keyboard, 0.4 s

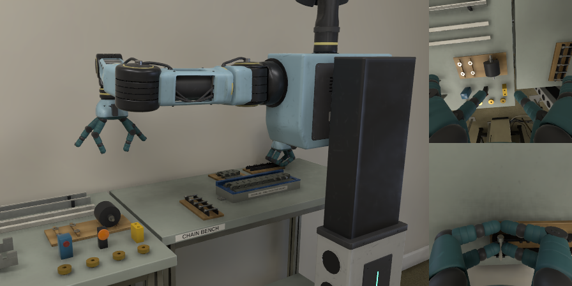R 278 477 1684, -3 100 4, -86 -1 -50, 0, tips 19 -7 108, 19 7 108, -19 9 109, -19 -8 109. L -281 262 1131, 0 100 0, 90 0 43, 112, tips 19 92 115, 19 -92 115, -19 -32 131, -19 31 132. Base. Camera 483, 0 22 98, 100 -1 0

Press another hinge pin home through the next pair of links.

R> r35 s4 index 0 0 -1
